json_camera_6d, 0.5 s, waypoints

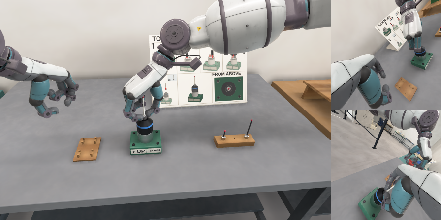R -68 24 612, -4 83 56, -89 23 -40, 1, tips 24 42 132, 29 70 135, 9 56 78. L -292 -3 563, -1 81 58, -34 54 -77, 13, tips 24 -35 133, 26 -82 136, 9 -55 93. Camera 1343, 1 -81 -58
{"right": {"position": [-0.068, 0.024, 0.612], "rotation": [0.460, 0.515, -0.723, -0.887, 0.231, -0.400], "gripper": 0.001, "thumb": [0.024, 0.042, 0.132], "index": [0.029, 0.070, 0.135], "middle": [0.009, 0.056, 0.078]}, "left": {"position": [-0.292, -0.003, 0.563], "rotation": [0.941, 0.204, -0.270, -0.338, 0.543, -0.769], "gripper": 0.013, "thumb": [0.024, -0.035, 0.133], "index": [0.026, -0.082, 0.136], "middle": [0.009, -0.055, 0.093]}}

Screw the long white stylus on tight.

{"right": {"position": [-0.069, 0.023, 0.612], "rotation": [0.371, 0.544, -0.753, -0.927, 0.168, -0.336], "gripper": 0.000, "thumb": [0.028, 0.054, 0.127], "index": [0.030, 0.057, 0.127], "middle": [0.009, 0.056, 0.078]}, "left": {"position": [-0.292, -0.002, 0.563], "rotation": [0.941, 0.204, -0.270, -0.338, 0.542, -0.769], "gripper": 0.013, "thumb": [0.024, -0.034, 0.134], "index": [0.026, -0.082, 0.136], "middle": [0.008, -0.055, 0.093]}}
